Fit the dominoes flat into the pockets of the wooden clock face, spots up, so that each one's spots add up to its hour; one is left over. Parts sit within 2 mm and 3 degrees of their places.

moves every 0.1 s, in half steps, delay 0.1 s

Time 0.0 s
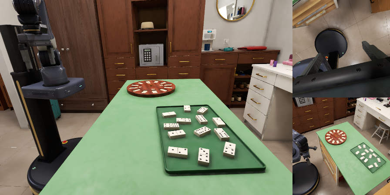C521 R384524423500600500475500403110e352431493

hold
B501498501
B504492502
B509484504
B513475506
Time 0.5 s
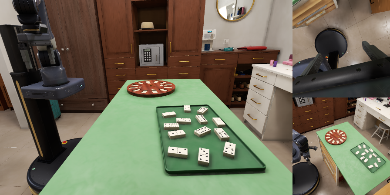C521 R385524421500600500475500403110e352431492

B517467508
B520461510
B523456511
B527449513
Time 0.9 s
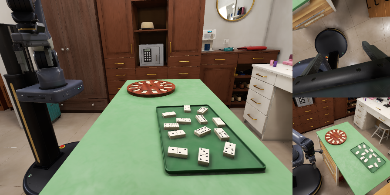C521 R391524406500600500478500402110e356431478

B530445514
B531442515
B532439515
B533438516
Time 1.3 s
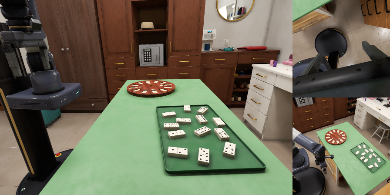C521 R402524382500600500482500402110e363431453

B533438516
B532441515
B531442514
B530444514
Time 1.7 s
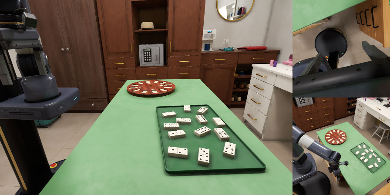C521 R417524353500600500487500401110e376431419

B527449513
B524454512
B521460510
B517468508
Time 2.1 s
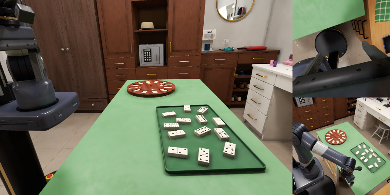C521 R427524336500600500491500400110e382431403

B514474507
B509483505
B505491502
hold
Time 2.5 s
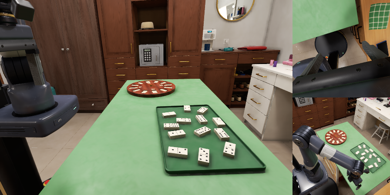C521 R433524327500600500492500400110e388431391

hold
hold
hold
hold
R517508503500500500460
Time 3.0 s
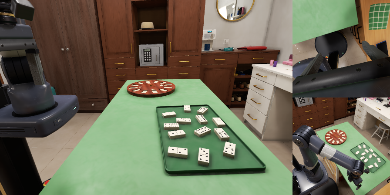C521 R433524327500600500492500400110e388431390

R540520505500502500460
R562532508500504500460
R578540512500504500460
R591546514500504500460
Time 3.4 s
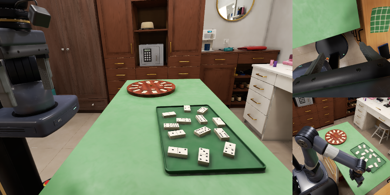C521 R440528328500600500491500400091e392431387

R593546514501506499460
R596548514501506499464
R596548514
R593546514499504499500
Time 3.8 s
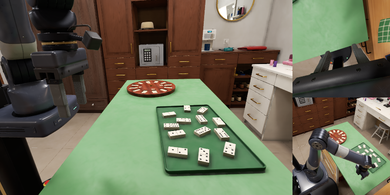C521 R461538331499600500487500401055e406436379

R593546514499506499500
R598548515500506497500
R598548515501504499500
R593548514501504499500
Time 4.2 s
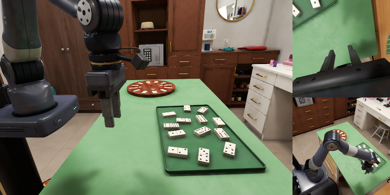C521 R484550335499600500483500401037e426446373

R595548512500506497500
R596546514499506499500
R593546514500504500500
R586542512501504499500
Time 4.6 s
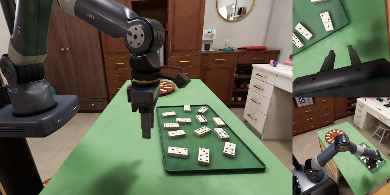C521 R502559337499600500480500402037e438456371

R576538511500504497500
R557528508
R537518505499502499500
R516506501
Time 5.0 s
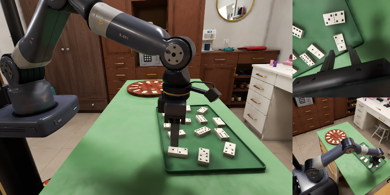C521 R519568340499600500477500403037e450469370

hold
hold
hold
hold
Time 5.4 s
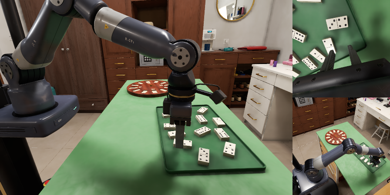C521 R521569340500600500477500403037e451471370

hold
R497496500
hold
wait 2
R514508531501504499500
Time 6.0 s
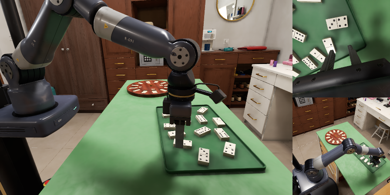C521 R521569340500600500477500403037e451471370

R529514556501508499500
R522510544500506500500
R506502514
hold
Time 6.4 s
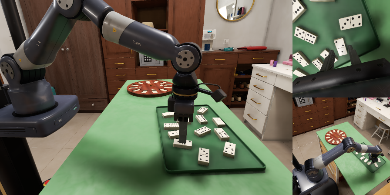C521 R525571348500600500473500404037e454473374

hold
R497508500
R497520500499500501500
R499524501
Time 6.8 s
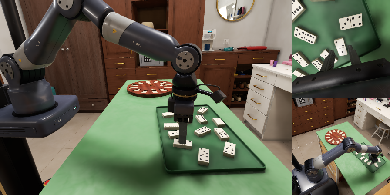C521 R525572348500600500473500404037e454473374

R500520500
R499514499
R497508500
hold
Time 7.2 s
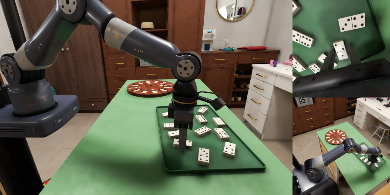C521 R525577348499600500473499404037e456476373

hold
R500498500500500500485
hold
hold
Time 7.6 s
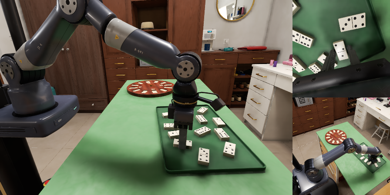C521 R525577348499600500473499404030e456476373

R497498500
R497498500500500500493
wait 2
R499484501
R497468503
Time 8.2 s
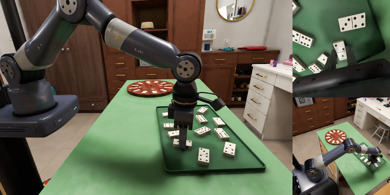C521 R525577348499600500473499404026e456476373

R494454520500506500500
R492450542501512501500
R491456569501518501500
R488472586503524500500
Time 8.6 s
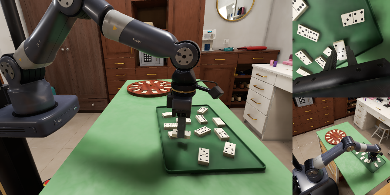C521 R525568353499600500469500405026e453470376

R487484599503526500500
R484492605503528500500
R485496606503528500500
R484496608503528500500
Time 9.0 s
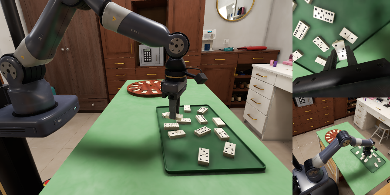C521 R522564373499600501451501413026e450463386

R485498606503528500500
R484498605503528500500
R485498606503530500500
R485496606503530500500
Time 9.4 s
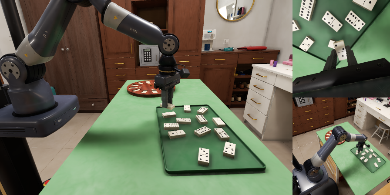C521 R519564396500600503434502425026e448459397

R485498603503528500500
R485498601503528500500
R484498605503528500500
R485498603503528500500
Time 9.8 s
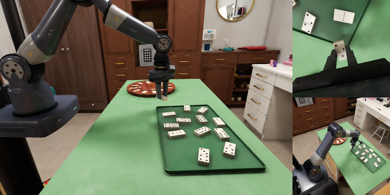C521 R516564419501600504419503442026e446457408

R485498603501528499500
R485498603503528497500
R485500603503528497500
R487504602503528500500
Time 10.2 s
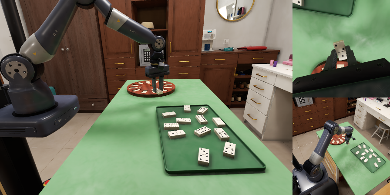C521 R513564445503600505407505462026e444458422

R486510596503526500500
R486512585501524499500
R491508561501518499500
R493506541501512499500
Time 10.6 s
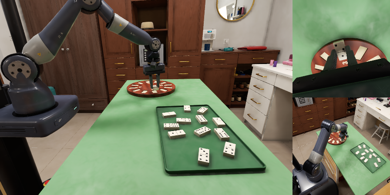C521 R510566463504600505402505479026e443461429

R496502518
hold
R499498499
hold
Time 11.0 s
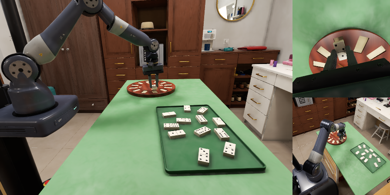C521 R510567469505600506401506484026e443462432

R499500499
R500510497
R504522496500502500500
R503522497
R500514497
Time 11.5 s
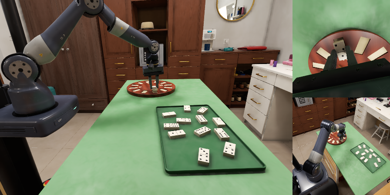C521 R510570469505600506401506484026e444464433

R494506494497500500500
R494504492497500503500
R496502496494500506500
R497502497493500507500
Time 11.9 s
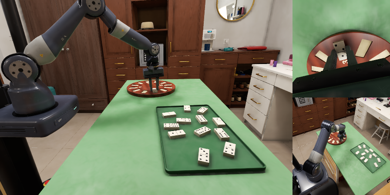C521 R510572468504600504401505485026e445465433

R499504499494500506500
R499502499496500504500
R499500499
R499500499
